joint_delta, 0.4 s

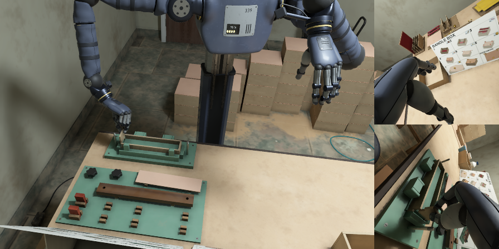R joints 7 101 -77 102 28 35 -10, 273 -472 90, 42 -5 -91, 29 95 8, 0, tips 15 40 124, 16 56 125, 7 45 63, -10 43 56, -22 41 51. L joints 77 14 -45 97 40 -115 51, 576 61 463, 0 0 -100, -100 0 0, 96, tips 15 12 123, 21 -106 124, 4 -106 125, -13 -107 122, -28 -104 102. Torso joints 799. Base. Camera 1207 -367 902, -75 13 -65, 14 99 3

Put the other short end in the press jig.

R499489499491500499497500t502508497i502491497m500499500r500500500l501499501 B500500500
